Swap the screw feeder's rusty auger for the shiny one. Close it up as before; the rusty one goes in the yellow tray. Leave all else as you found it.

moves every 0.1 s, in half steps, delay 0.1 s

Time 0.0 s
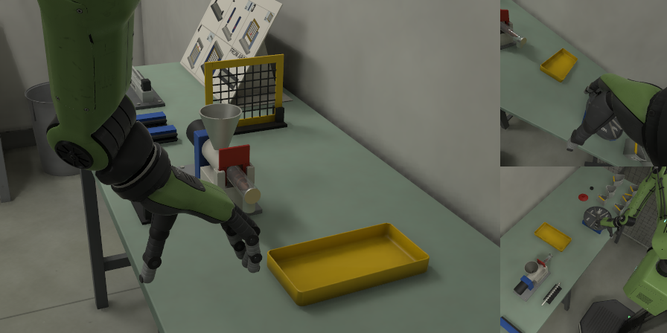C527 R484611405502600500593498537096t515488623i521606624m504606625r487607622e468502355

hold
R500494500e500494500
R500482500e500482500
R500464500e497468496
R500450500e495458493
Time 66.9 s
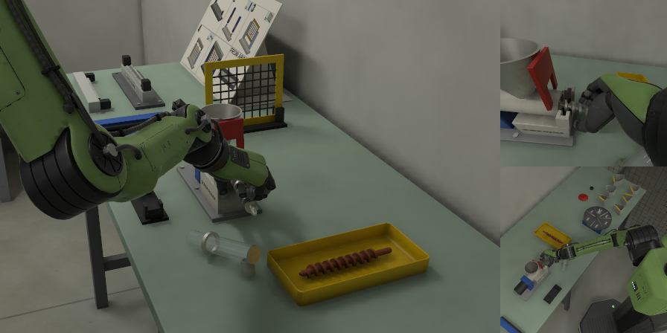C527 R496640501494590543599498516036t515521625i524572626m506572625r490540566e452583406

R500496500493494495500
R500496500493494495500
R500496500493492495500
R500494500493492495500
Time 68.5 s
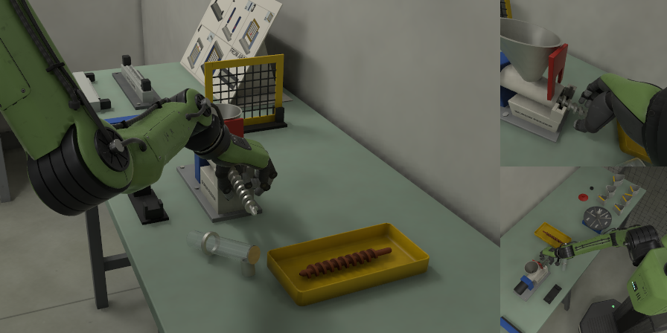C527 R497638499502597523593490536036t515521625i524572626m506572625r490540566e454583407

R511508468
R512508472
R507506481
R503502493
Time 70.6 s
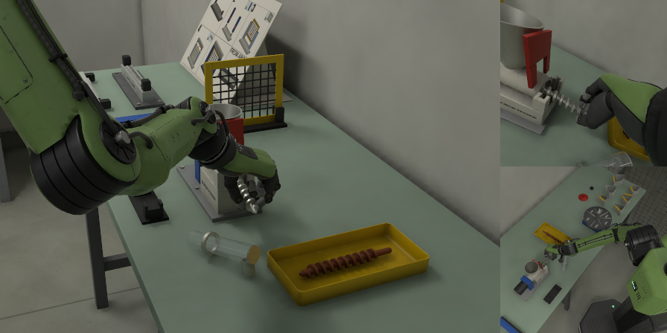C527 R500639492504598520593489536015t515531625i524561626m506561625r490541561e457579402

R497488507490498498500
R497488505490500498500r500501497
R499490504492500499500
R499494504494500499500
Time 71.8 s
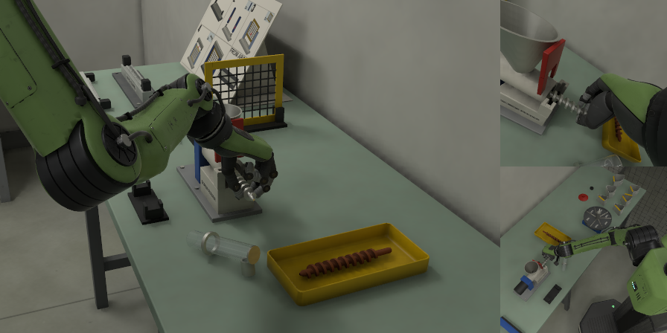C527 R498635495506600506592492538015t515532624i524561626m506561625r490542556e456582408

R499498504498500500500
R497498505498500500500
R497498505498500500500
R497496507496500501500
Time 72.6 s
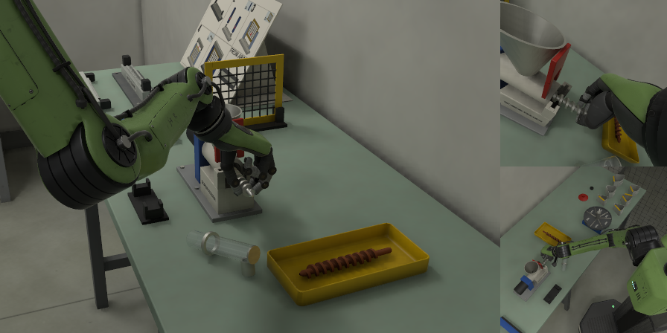C527 R498635496505600503592494538015t515532624i524561626m506561625r490542556e455584412

R496498511498500502500
R493500517498500502500
R491500522499500504500
R489498522499500504500
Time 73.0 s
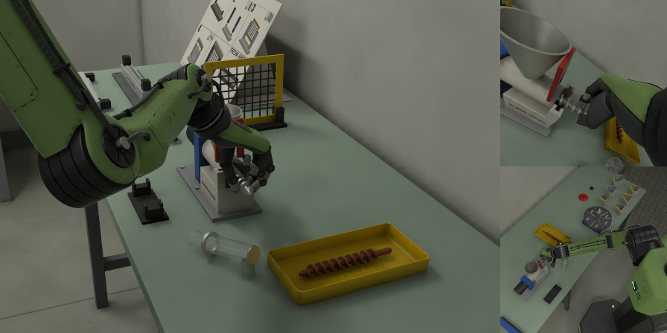C527 R497635498504600502592496538015t515532624i524561626m506561625r490542556e454585414

R491496520499500504500
R494498515
R498500510498500502500
R499500504
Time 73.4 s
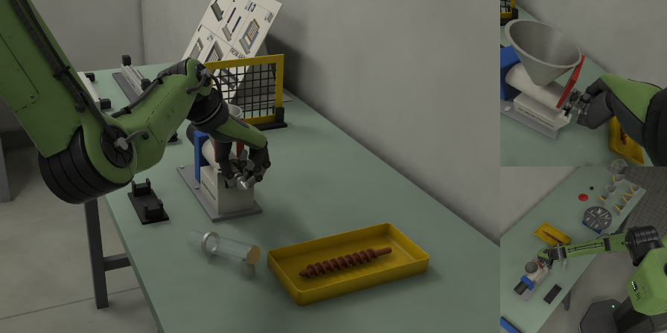C527 R495634502501600501593499538015t514532624i524561626m506561625r490542556e453586419

hold
hold
Rt501512497i499493498m500495498
Rt501500500i500499500m500499500
Rt500499500i500502500m500501500
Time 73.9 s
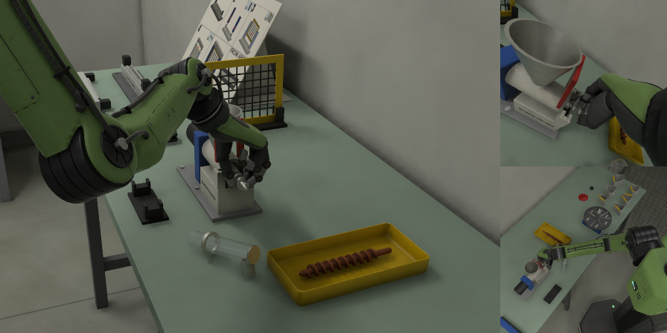C527 R495635503501600500593499538015t514531625i524561626m506562625r490542556e452587420

Rt500498500i500503500m500503500
Rt500497500i500504500m500504500
Rt501493499i500509499m500508499r500499502
Rt501487500i500517499m500514500r500499505
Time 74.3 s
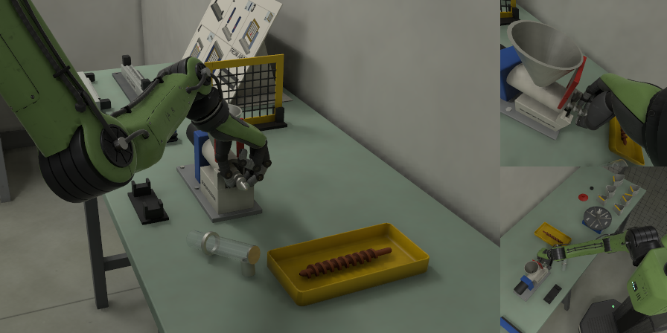C527 R495634503501600500593499538022t514528625i524565626m506565625r490542556e452587420

Ri500517498m500511500r500499505
Rt500493500i499514498r500499506
Rt500498500i500501500r500499505
Ri500496501r500499504
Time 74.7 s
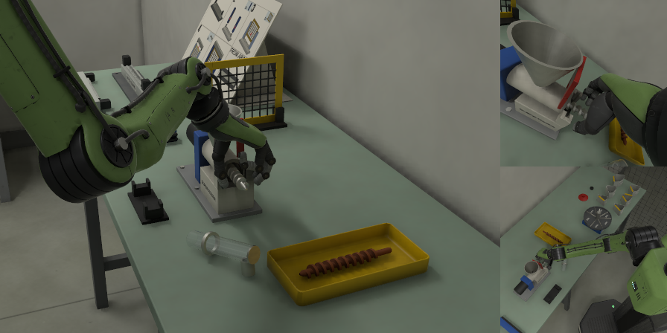C527 R495634503501600500593499538049t515516625i523583624m506577625r490541562e452587420

hold
R501488494500500498500r500500501
R506470485499502494500r500500501
R506462473499500492500i500499500
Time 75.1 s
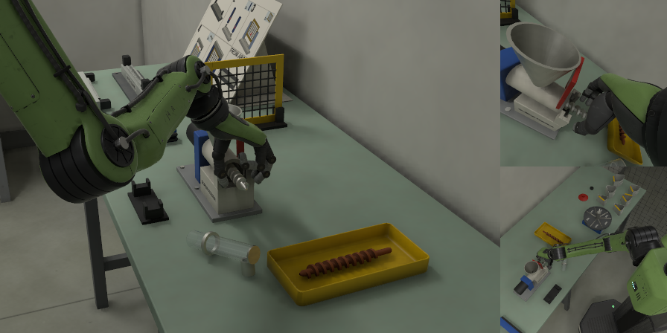C527 R495633502502600500593498538046t515516625i524578625m506577625r490540565e453586420

R500470462497494490500
R490482449494488489500
R482490436492482489500
R475498431493476491500
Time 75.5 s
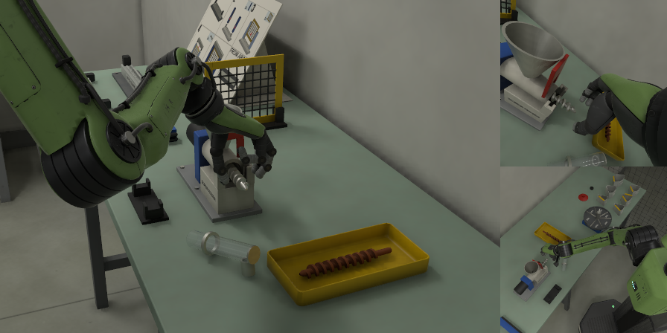C527 R495627493509600498590493543046t515516625i524577625m506577625r490540566e457582410

R474506433491474493500
R475512441491474495500
R478520451491474497500
R484526458490474500500
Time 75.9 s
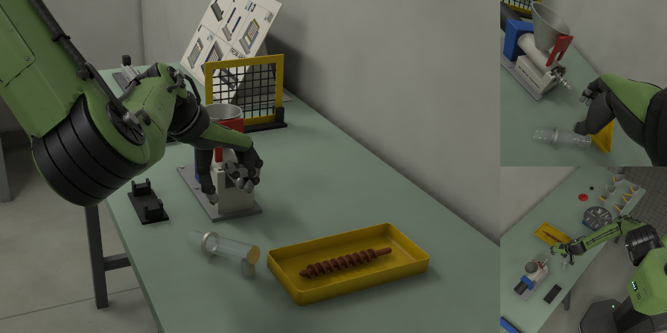C527 R490628478515599494579491560046t515516625i524577625m506577625r490540566e461571393

R491532465490476500500
R496532472494478499500
R497528478496480499500
R498520484496486499500
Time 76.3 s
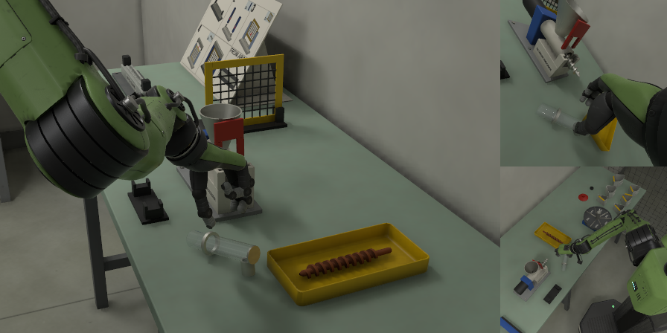C527 R489634472517598491569494572046t515516625i524577625m506577625r490540566e462565387

R499512494498492500500
R500508498
hold
R500500500500500500500
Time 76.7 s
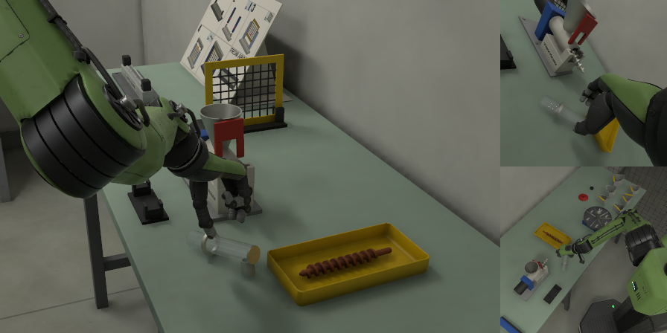C527 R489637470518598491563495577046t515516625i524577625m506577625r490540566e462564385

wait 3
R504516499
R506532497
R508540497500500502500
R508538497
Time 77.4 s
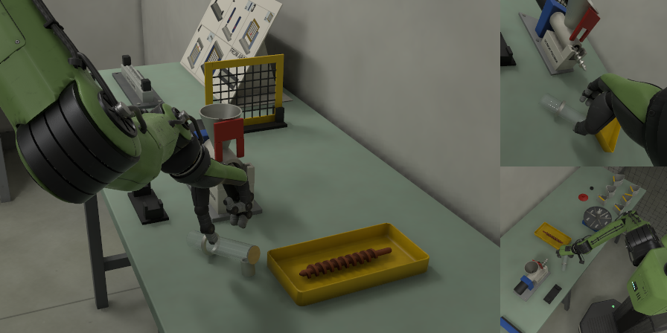C527 R489641469518598491563496577046t515516625i524577625m506577625r490540566e460567386

R508532497
R504524499498500500500
R502512500
hold
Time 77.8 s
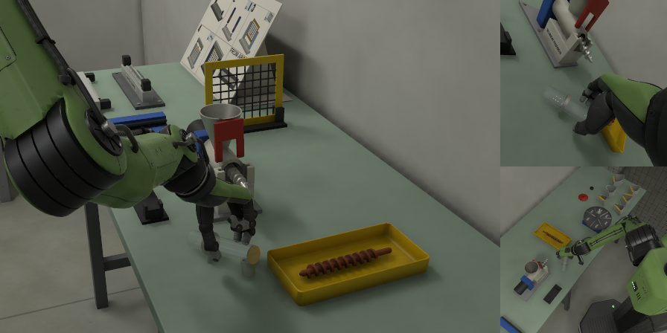C527 R491648469517598490563497578046t515516625i524577625m506577625r490540566e456571387

hold
hold
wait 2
R502498500
hold
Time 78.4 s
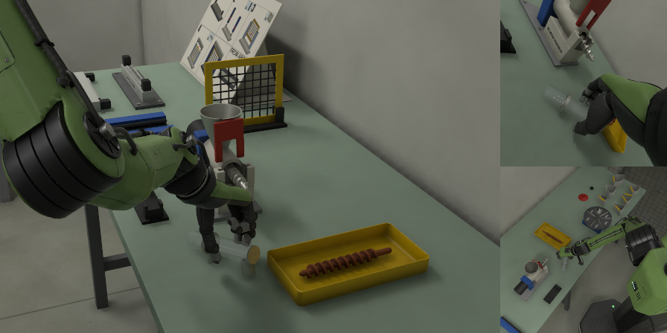C527 R491648468517598490563497577046t515516625i524577625m506577625r490540566e456571387

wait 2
Rt500509500i500492500m500491500
Rt500512500i500488500m500488500
Rt500512500i500488500m500488500
Rt501502500i500499500m500499500
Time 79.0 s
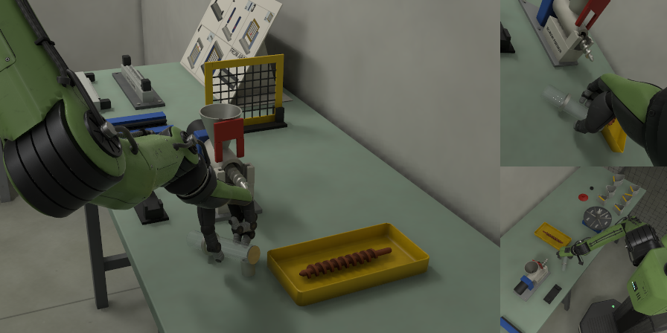C527 R491648468517598490563497577033t515522625i524571625m506570626r490540566e456571387

Rt501508498i500498499m500497498r500500499
Rt502516495i499495498m500494497r500500497
Rt502520493i499491497m500490496
Rt501518495r500500497
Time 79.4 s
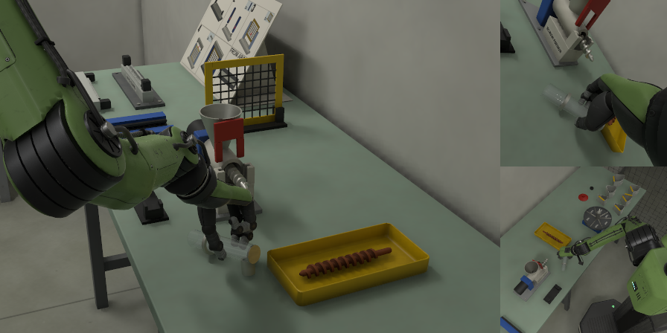C527 R491648468517598490563497577026t515527624i524568625m506568625r490540565e456571387

Rt501518495i499490498m500489497r500500497
Ri499490498
Rm499490497r500500497
Rr500501497
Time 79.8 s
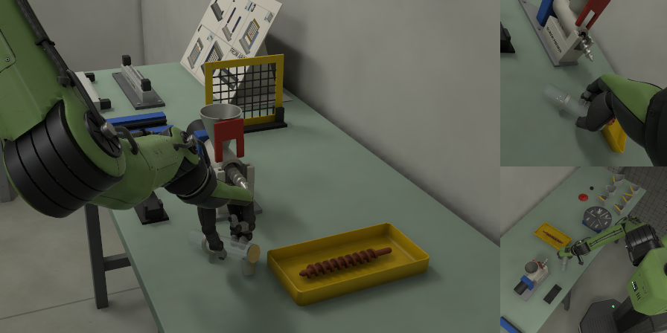C527 R491648468517598490563497577024t515527624i524567625m507566625r490540561e456571387

hold
hold
R500478500502500500500r500501498
R498454500502500498500
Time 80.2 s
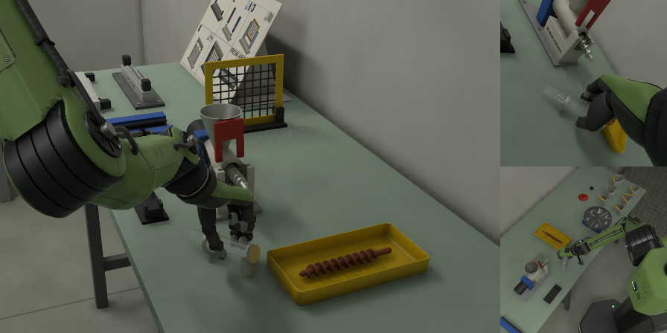C527 R491648468517598490563497577024t515527624i524566625m506566625r490541558e456571387

R498442502502500498500
R500442502502500498500t501519494r500501499
R502454500504506499500
R504468499509512505500
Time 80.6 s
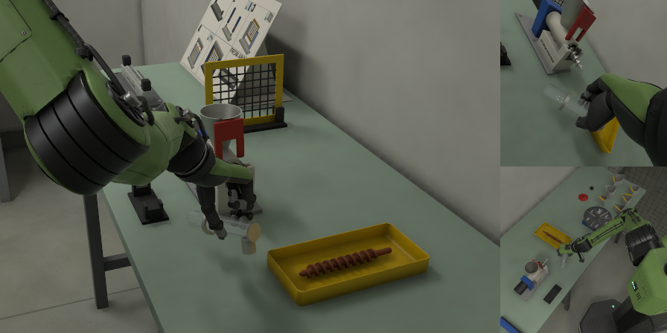C527 R491637469519598492563494577024t515527624i524566625m506566625r490542557e464562385

R508478497511516506500
R512482496509518507500
R515484494509518505500
R517486495509518505500
